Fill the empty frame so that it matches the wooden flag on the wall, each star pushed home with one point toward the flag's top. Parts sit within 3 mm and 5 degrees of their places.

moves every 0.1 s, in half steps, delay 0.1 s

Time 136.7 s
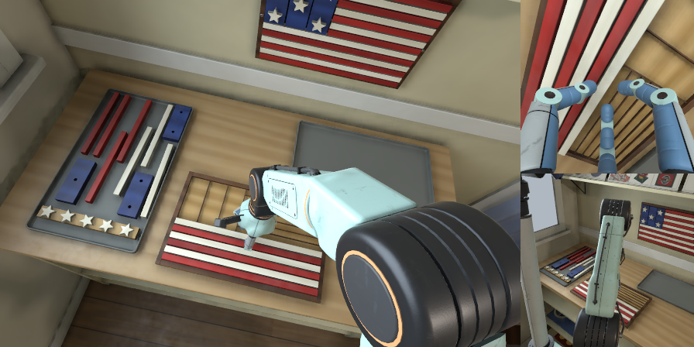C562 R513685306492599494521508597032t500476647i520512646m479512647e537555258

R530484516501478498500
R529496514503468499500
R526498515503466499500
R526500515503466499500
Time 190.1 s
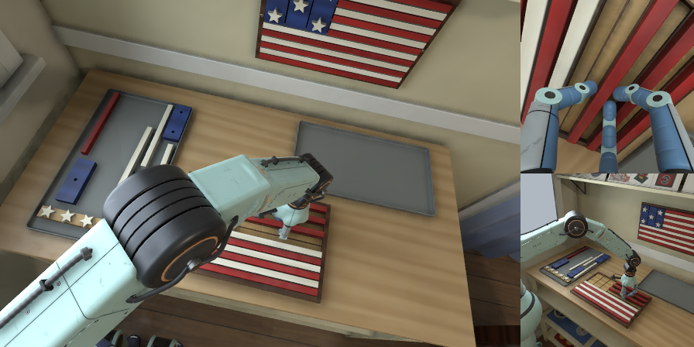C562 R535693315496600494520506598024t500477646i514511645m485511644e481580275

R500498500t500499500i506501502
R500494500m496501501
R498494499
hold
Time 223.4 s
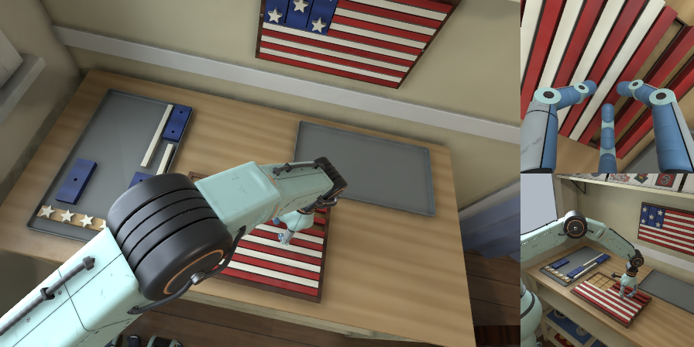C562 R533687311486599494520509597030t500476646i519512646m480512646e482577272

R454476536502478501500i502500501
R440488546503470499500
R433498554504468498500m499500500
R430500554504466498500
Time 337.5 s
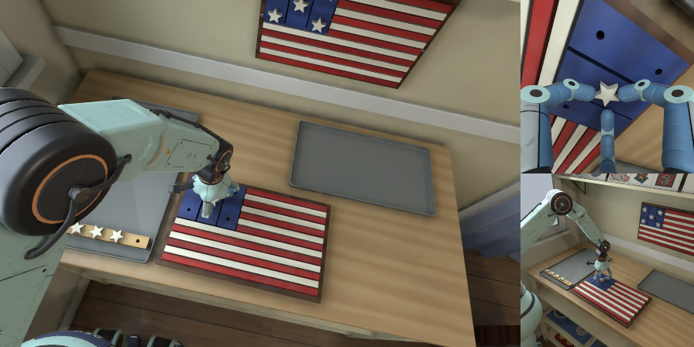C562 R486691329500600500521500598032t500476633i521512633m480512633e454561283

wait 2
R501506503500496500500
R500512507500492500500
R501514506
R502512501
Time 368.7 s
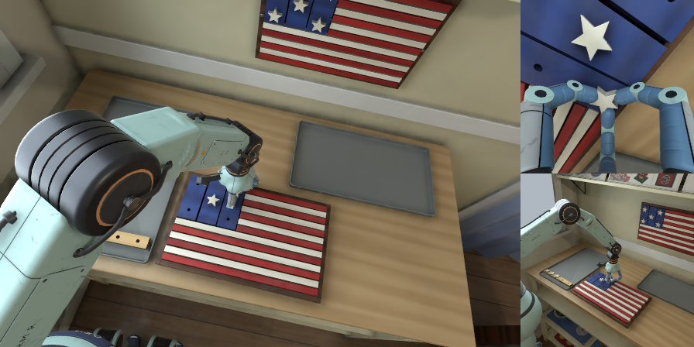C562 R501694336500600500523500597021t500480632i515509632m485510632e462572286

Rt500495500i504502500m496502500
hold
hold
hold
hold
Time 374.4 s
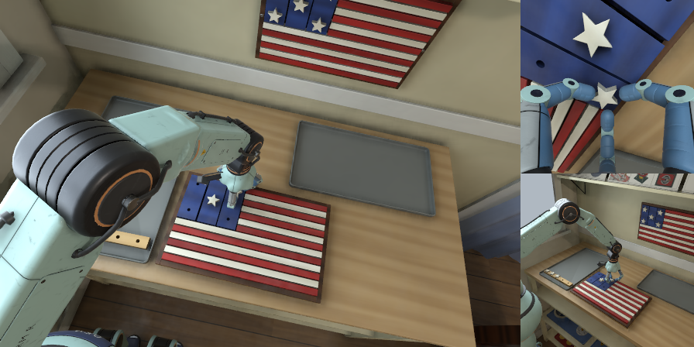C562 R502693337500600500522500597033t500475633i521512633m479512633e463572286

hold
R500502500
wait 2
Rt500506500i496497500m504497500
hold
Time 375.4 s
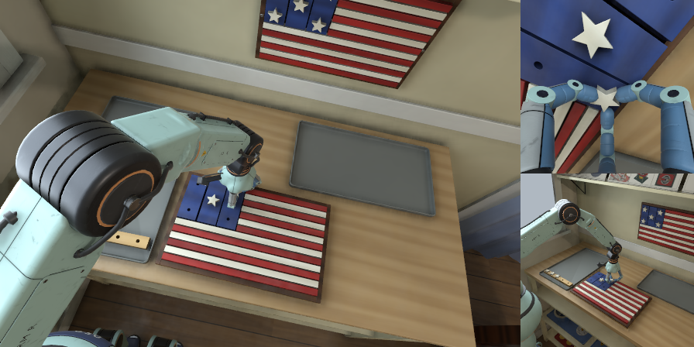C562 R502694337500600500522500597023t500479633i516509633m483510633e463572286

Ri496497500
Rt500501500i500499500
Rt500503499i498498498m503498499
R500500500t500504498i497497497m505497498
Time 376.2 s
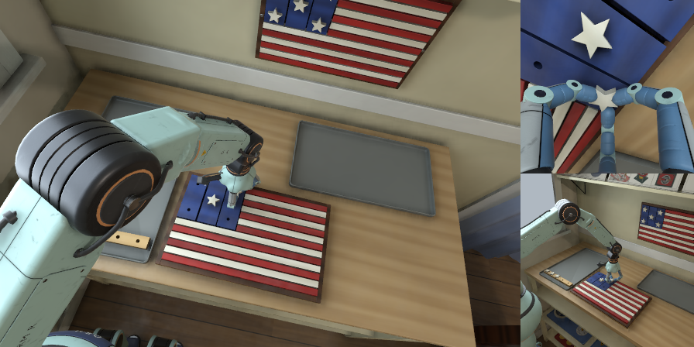C562 R502693337500600500522500597018t500479633i512508632m486509631e462572286

R499498502
hold
hold
R502494501
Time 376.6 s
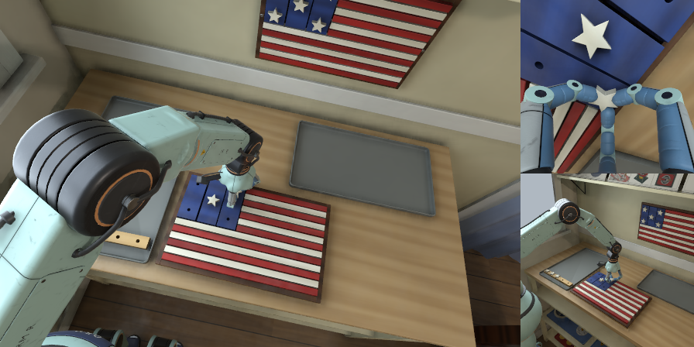C562 R501693337500600500522500597018t500479633i511508632m486509631e462571286

R503488499i498495498
R501484498
R500486500
R500492500
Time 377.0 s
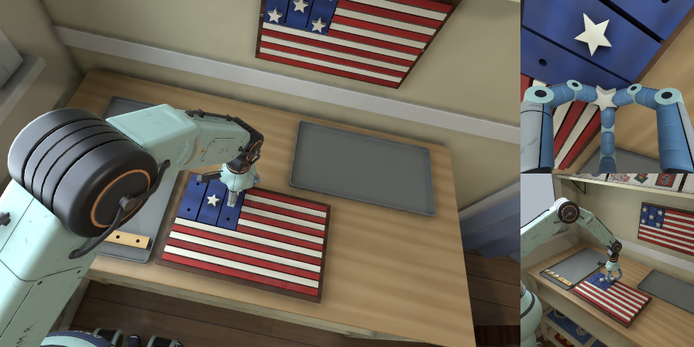C562 R502691337500600500522500597018t500479633i511508632m486509631e462570285

hold
Rt500505497i499494498m500498500
hold
hold
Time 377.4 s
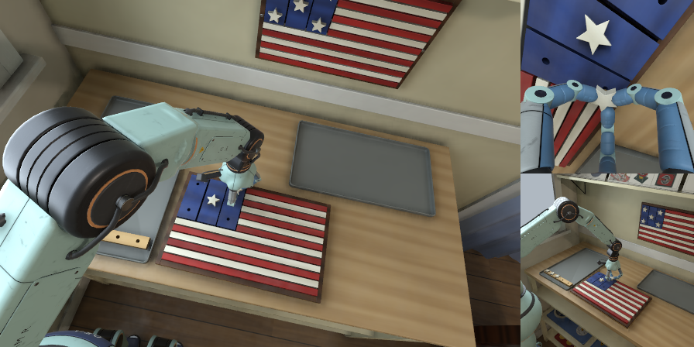C562 R502690337500600500522500597018t500479633i511508632m486509631e462569285

R499504502497502501500
R499506502494504501500t500504497i499495498m498498500
R500504500496504499500i499496499
R500502500
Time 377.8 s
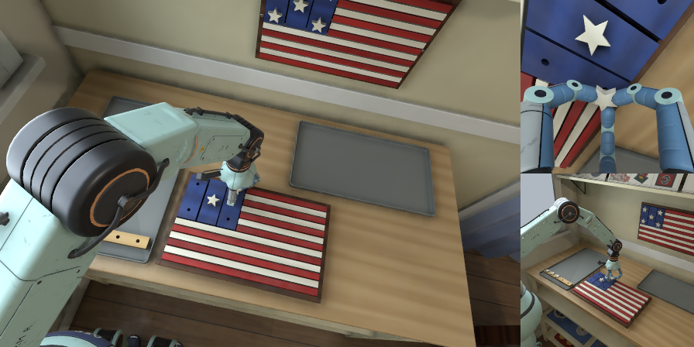C562 R501690337500600498524502597018t500479633i511508632m486509632e462571286

hold
hold
R501500503
hold
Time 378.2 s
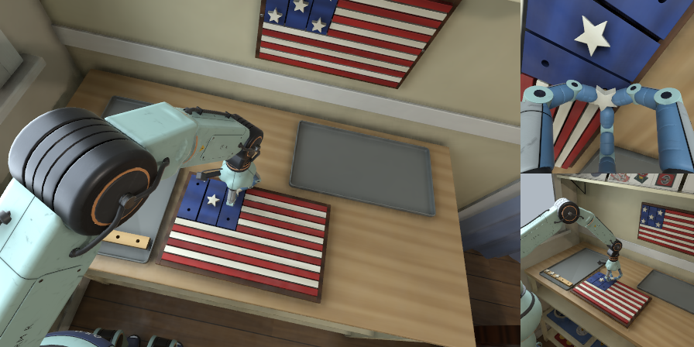C562 R502691337500600497525502597019t500479633i511508632m485508632e462571286

R499504502
R500506500i499496498
R500506500
R500506500
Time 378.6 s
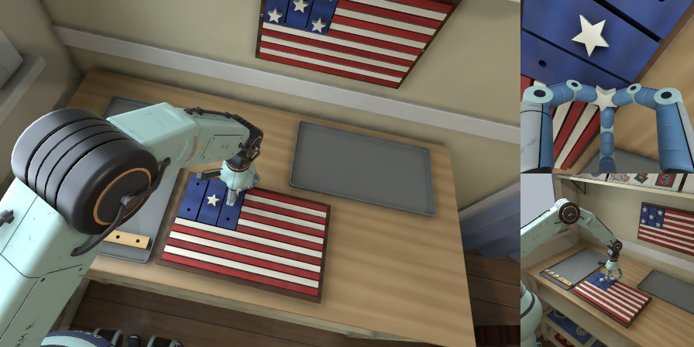C562 R501692337500600497525503597019t500479633i511508632m485508632e462572286

hold
R500502500
Rt500505497
Ri499495498m500499500
hold
R500504500500498500500m500498500
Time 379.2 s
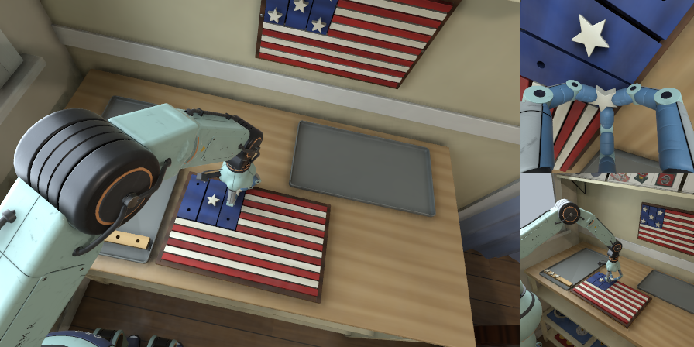C562 R501692337500600497525502597019t500479633i511508632m485508632e462572287

R500508500
R500510500
R500508500
R498508499
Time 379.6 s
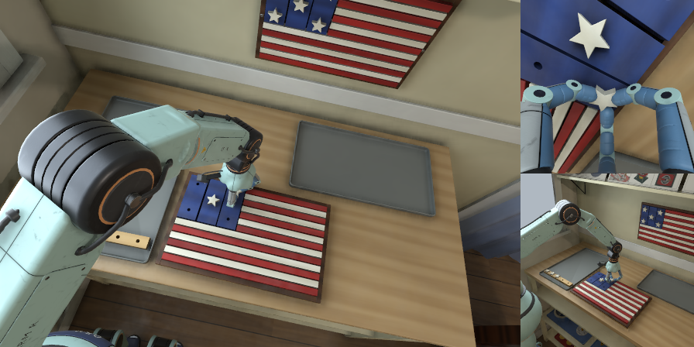C562 R502694337500600497524502597019t500479633i511508632m485508632e462573287

R498508499
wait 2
R499504497t500503499i499498500m500499500
R499502497t500500501i499500500m500500501
Rt500498500i502501500m498501500
R500500500t500495500i504502500m496502500
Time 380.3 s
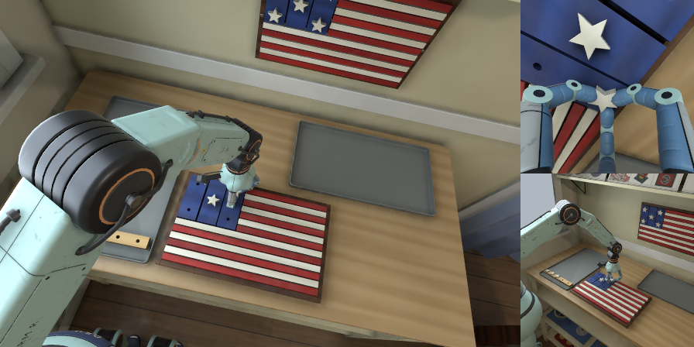C562 R501694337500600498524502597019t500479633i511508632m485509632e462573287

R500494500t500495500i505502500m495502500
R501488498502500501500i505502500m496502500
R499486497t500501500i506503500
R499486494504500501500i505502501
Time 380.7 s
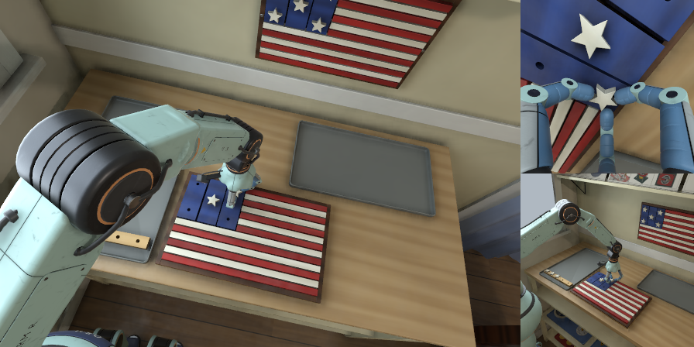C562 R501692336500600498524502597029t500474633i516510632m480511632e462571286

R499490497m499501501
R501498498500500500500t500501500
R500500500
R500500500
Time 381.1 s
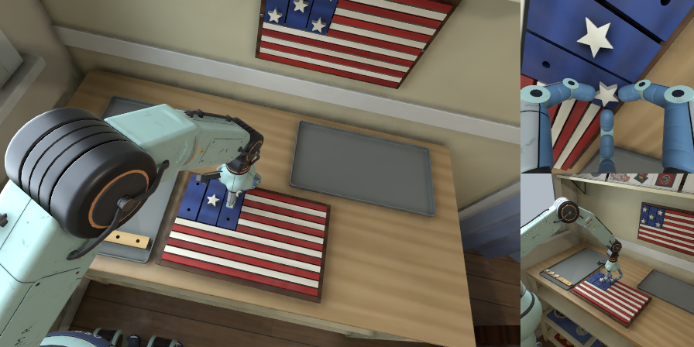C562 R501691336500600500524500597031t500476633i520512633m480511633e462570285

Rt500505500i496497500m505498500
hold
Rt500505500i496497500m505497500
Rt500504500i496497500m505497500
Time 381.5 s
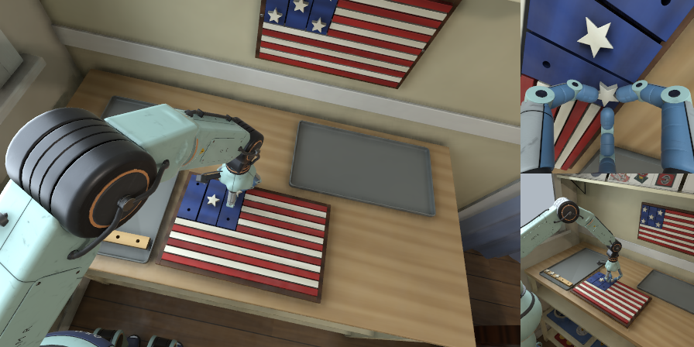C562 R501691336500600499524501597022t500481633i517509633m484510633e462570285

R500502500t500503500i496498500m505497500
R500504500t500504500i495498500m505497500
R500508500t500504500i495498500m505497500
R500510500t500504500i495497500m505497500
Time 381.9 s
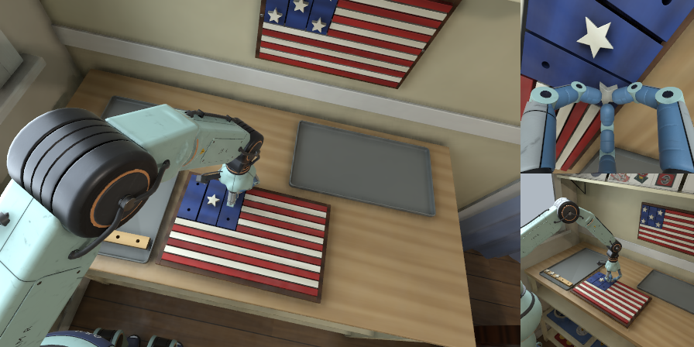C562 R501691336500600500524501597011t500485633i512507633m489506633e462570285

R498514499t500504500i500499500m504497500
R499518497t500504500i501501500m499500500
R499522497t500504501m498501501
R498526499
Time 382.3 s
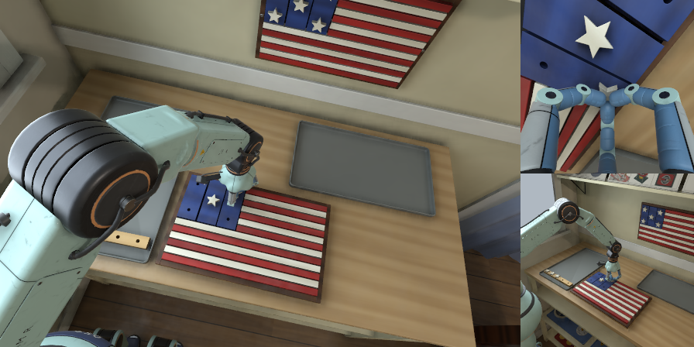C562 R501692336500600500524500597003t500491630i510506630m493505630e462571286

R500528500t500502502i502501502
R500528500
Rt500501503i503501503m497501503
R500528500t500501503
hold
Rt500501503
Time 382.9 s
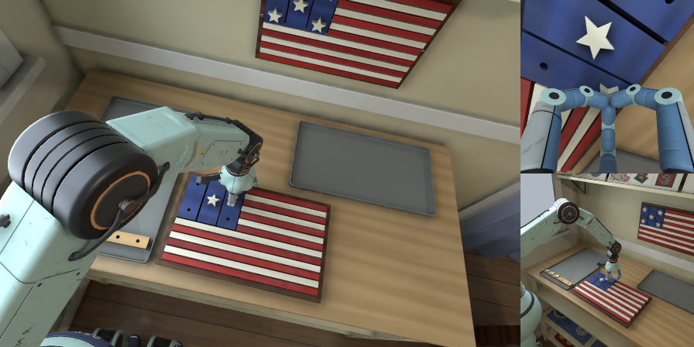C562 R501692336500600500524500597003t500493630i510507630m493506630e462571286

Rt500497503
Rt500500501i499498500m501498500
Rt500503499i495496497m505496497
R500526500t500505498i493495496m507495496
R500518500i494496497
R498508499
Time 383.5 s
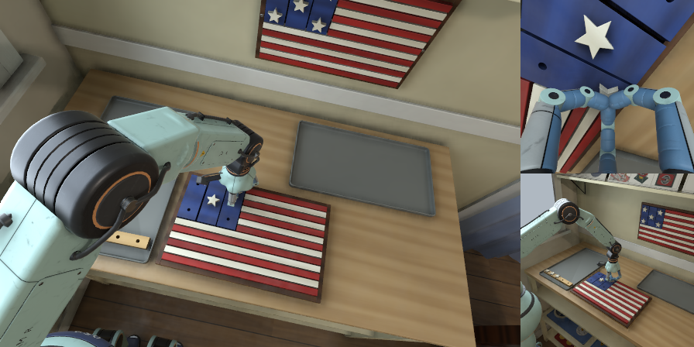C562 R502693336500600500524500597000t500494628i509505628m494504628e462571286

R498500499
R500494500
R500490500t500504498
R500490500t500501503i499500503m500499503
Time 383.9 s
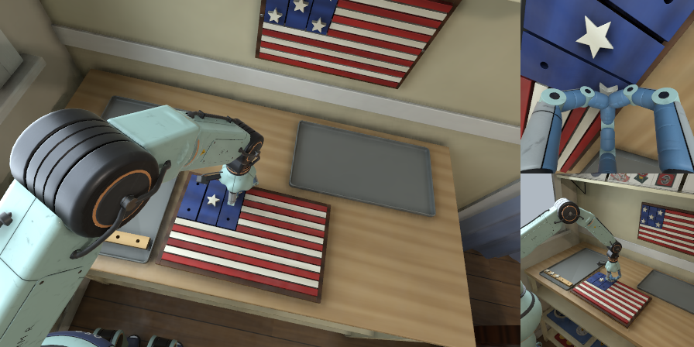C562 R501691336500600499524501597000t500494630i509505629m494504629e462570285

Ri499499503m501499503
Rt500502502i498499502m502498502
Ri496498500m503497500
Ri495497500
Rt500494499i503501499m495502499
R500498500t500483499i514508499m485508499
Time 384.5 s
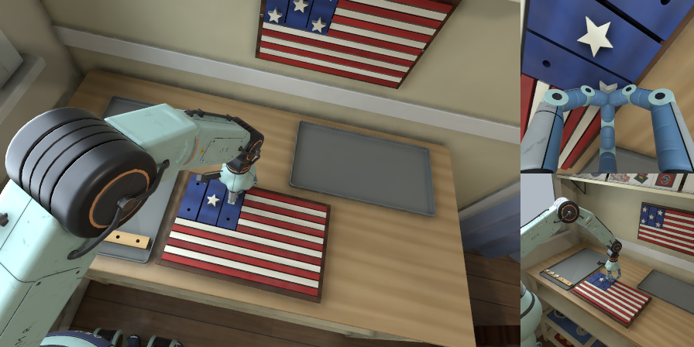C562 R501691336500600499524501597000t500493634i507504634m494504634e462570285

Rt500483499
R499498497
R499498497
R500498500
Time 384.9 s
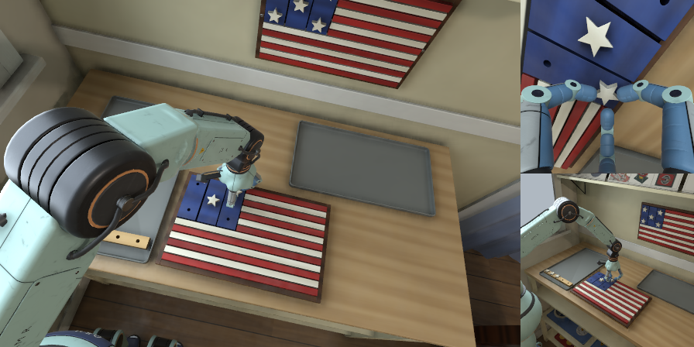C562 R501690336500600499524501597030t500476633i520511633m481511633e462570285

hold
hold
hold
R492496497500488500500
R487492494502476501500
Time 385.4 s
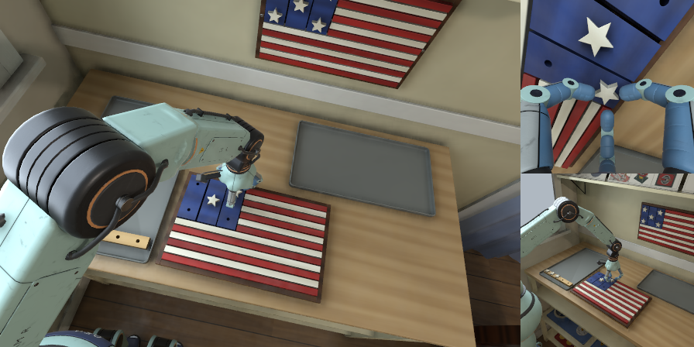C562 R501690336500600499523501597033t500475633i521512633m479512633e461569285

R484492494502470501500
R484498494500466500500
R484502494500466500500
R484502494500466500500
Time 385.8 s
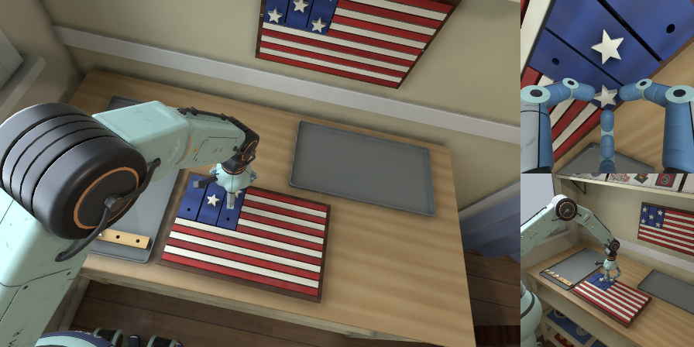C562 R498689335500600500499500600033t500475633i521512633m479512633e460566284

R484500494500464500500
R486502493500464500500
R486502493500466500500
R486500493500466500500
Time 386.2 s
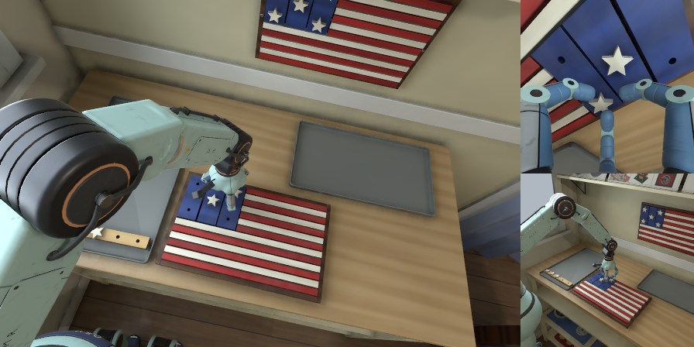C562 R495689333500600500472500596033t500475633i521512633m479512633e458565284

R484500494500466500500
R484500494500466500500
R484500494500464500500
R484500494500464500500
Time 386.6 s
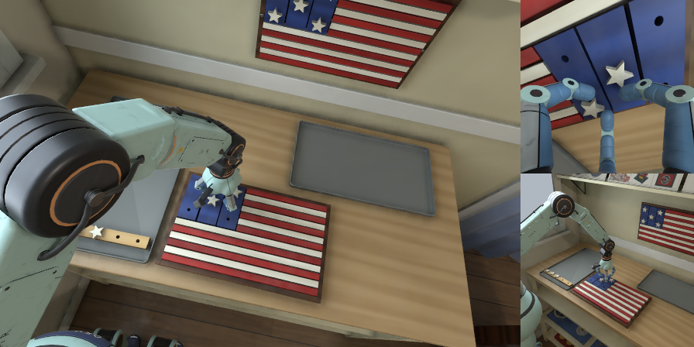C562 R492689332500600500451500587033t500475633i521512633m479512633e457563283

R484500494500466500500
R486500496500466500500
R486500493500466500500
R484500492500466500500
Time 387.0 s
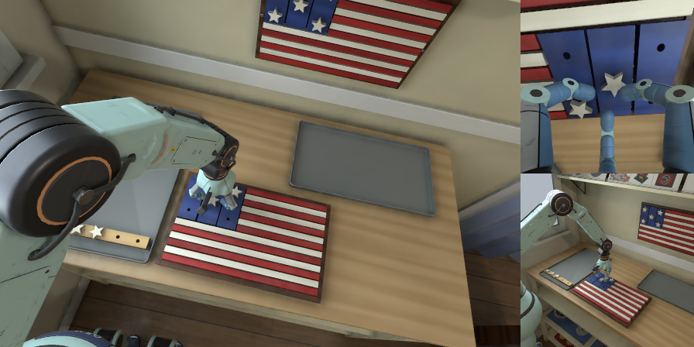C562 R488689331500600500427500568033t500475633i521512633m479512633e455561283

R486504493500468500500
R487508494500474500500
R492506497499486502500
R497502501
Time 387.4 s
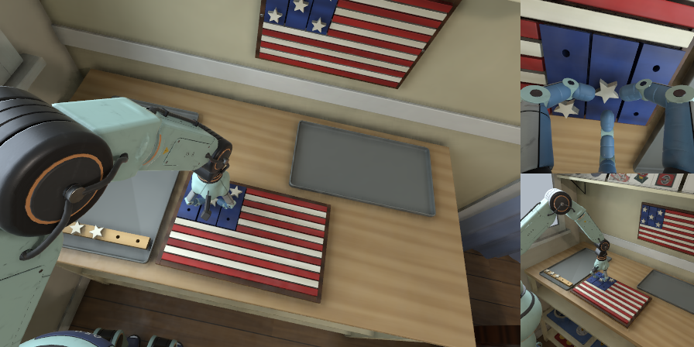C562 R485690329500600500414500551033t500475633i521512633m479512633e454561283

R500502500500500500500
R500500500
R500500500
R500506500
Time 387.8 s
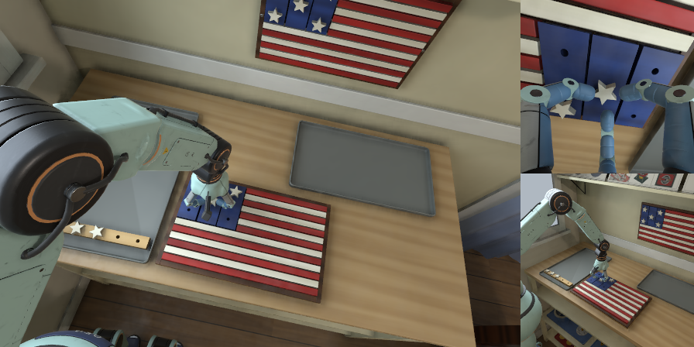C562 R485690329500600500414499550033t500475633i521512633m479512633e454561283

R499512502499500497500
R499516502
R500514500
R502510501
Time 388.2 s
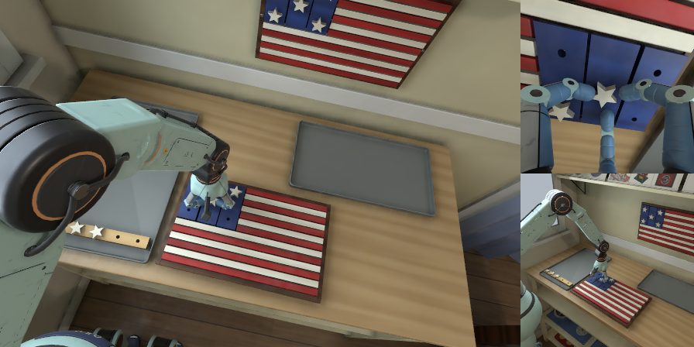C562 R485693329501600500414501550033t500475633i521512633m479512633e454562284

R501506498
R501504498
hold
hold
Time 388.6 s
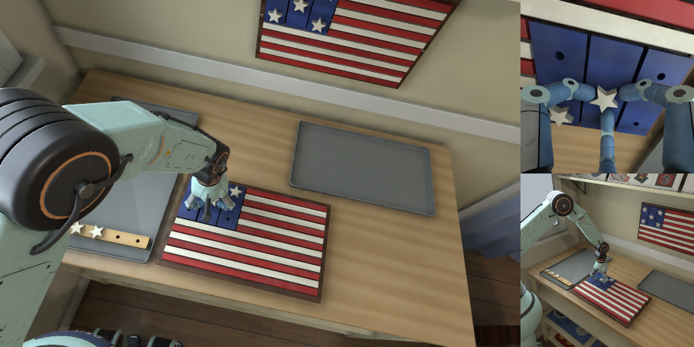C562 R485694329501600500414501550033t500475633i521512633m479512633e454563284

Rt500506500i496497500m504497500
hold
Rt500505500i496497500m504497500
Rt500501500i496498500m505498500
Rt500498500i498499500m500500499
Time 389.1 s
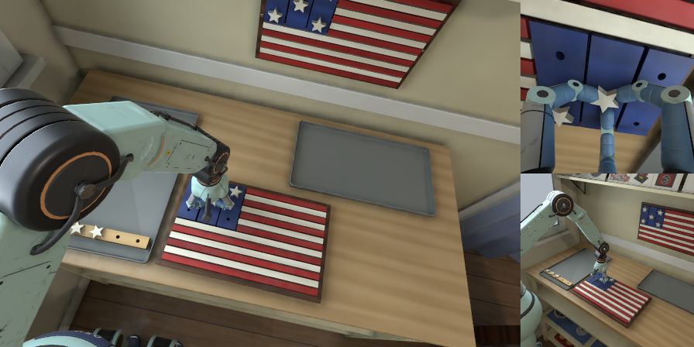C562 R485694329501600500414501550024t500480633i517510633m483510633e454563284

Rt500500499i499499499m501499499
hold
Rt500502499m502499499
Rm501499500
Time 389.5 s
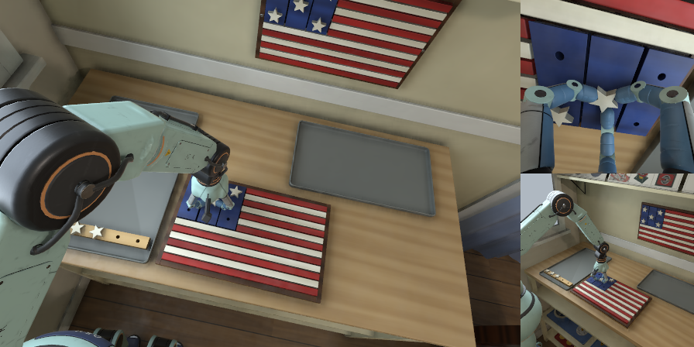C562 R485694329501600500414501550023t500479633i516509632m484510632e454563284

hold
hold
R500498500
Ri500499500
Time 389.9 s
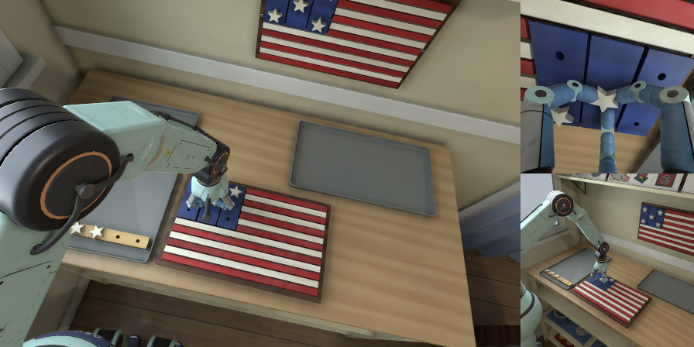C562 R485694329501600500414501550022t500480632i516509632m484510632e454563284

R498498499
hold
hold
hold
R500498500t500503499i497497499m503497498
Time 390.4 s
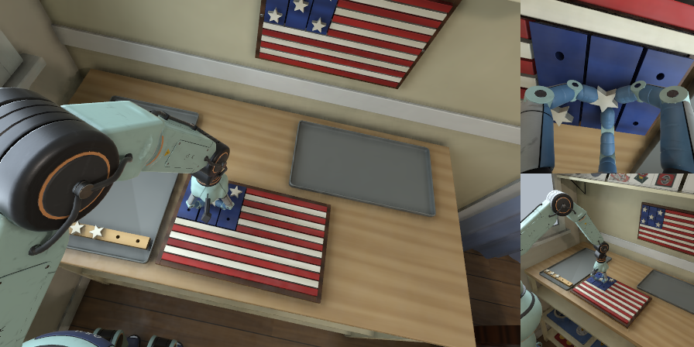C562 R485693329501600500414501550022t500480633i517509632m484510632e454563284

R500494500t500504498i497497498m504496497
R500492500i497497498
R500490500
R500486500m502496498
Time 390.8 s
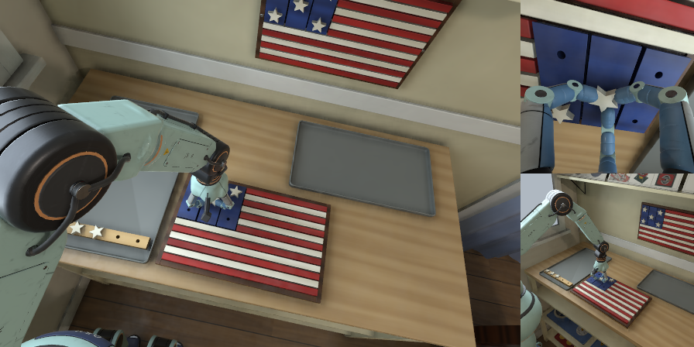C562 R485692329501600500414501550020t500480633i515509632m486509631e454562284

R500486500
R500492500
hold
hold
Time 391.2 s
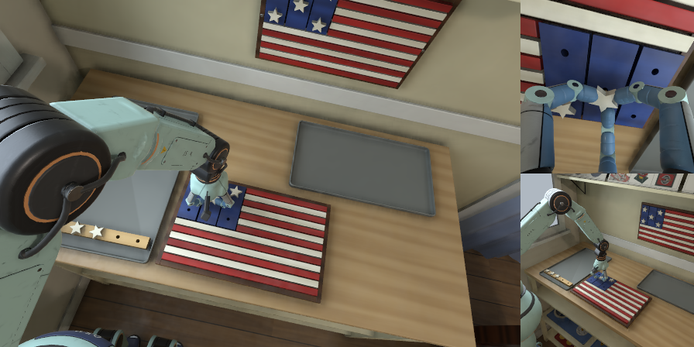C562 R485690329501600500414501550020t500480633i515509632m486509631e453560283

R501504503497502498500
R501506503493504496500
hold
Ri499497499m500496499
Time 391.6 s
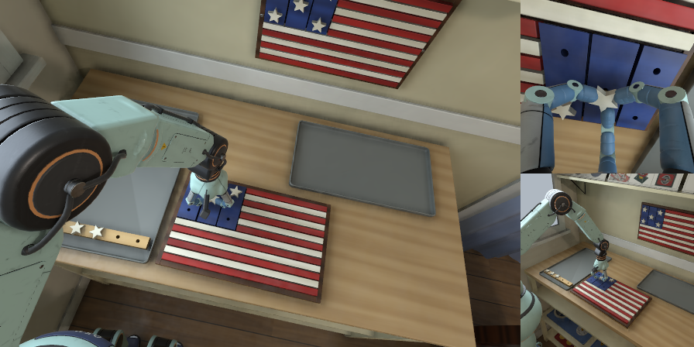C562 R485691330503600497415504552020t500480633i515509632m486509631e453562284

R500500500
hold
hold
hold
R499502497
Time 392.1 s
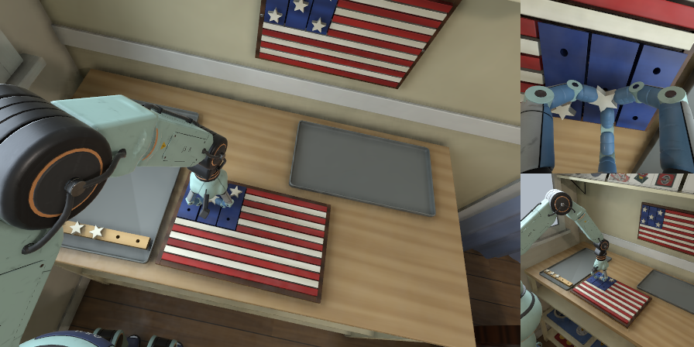C562 R485691330503600497415504552020t500479633i515508632m486508631e453562284

R499504497
R501506498
R500506500
R500506500
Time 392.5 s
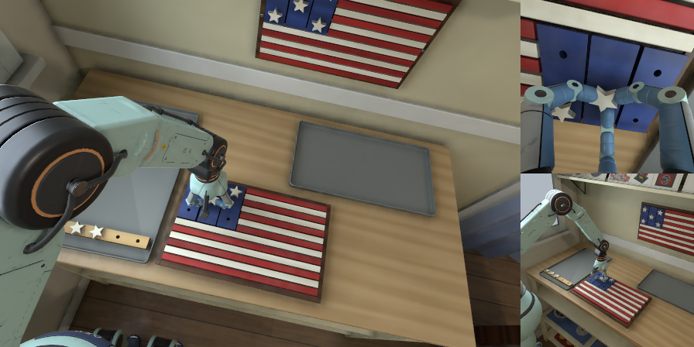C562 R485692329503600497415504552020t500479633i515508632m486508631e453562284

hold
R500502500
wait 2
R500504500500498500500
R502506501
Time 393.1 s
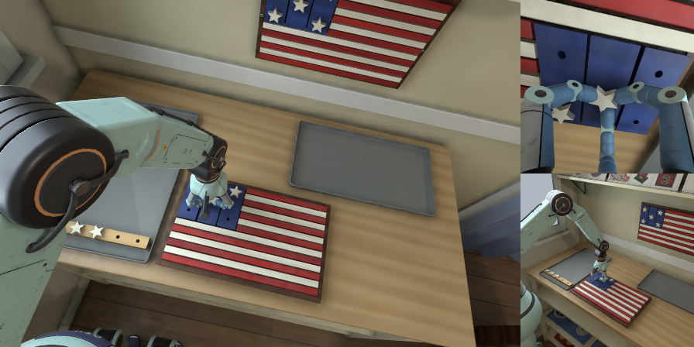C562 R485693329503600497414504552020t500479633i515508632m486508631e453563285

R502508501500498500500
R500508500
R500508500
R500506500
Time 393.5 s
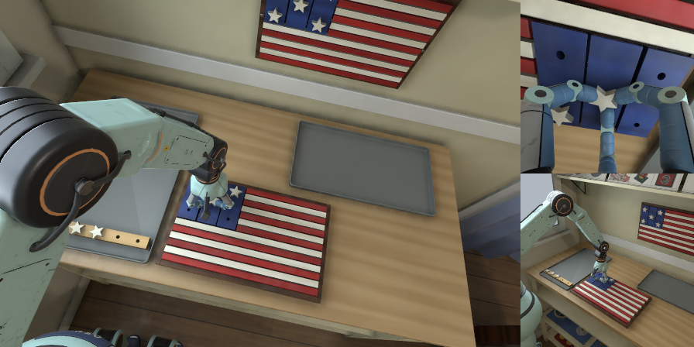C562 R485694329503600497414504551020t500479633i515508632m486508631e454564285

R500506500
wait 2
R500504500t500503499i500498500m500498500
R500502500t500500501i499500500m501500500
R500500500t500498500i502501500m498501500
Rt500495500i504502500m496502500
R502494501
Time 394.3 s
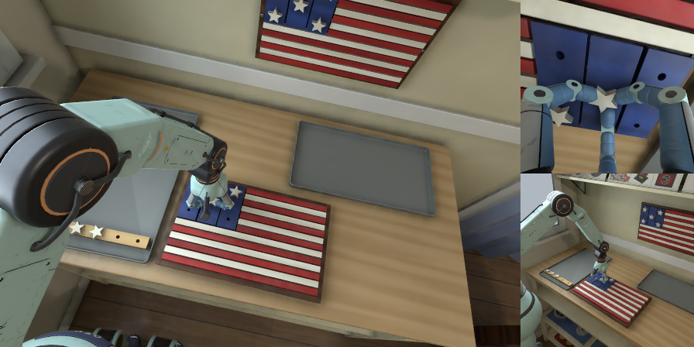C562 R485694329503600497414504551022t500478633i515509632m486509631e454564285

R503488499502500504500
R504486498504500505500t500501500i503502501m497502501
R502486497505500503500
R501490498m497501501
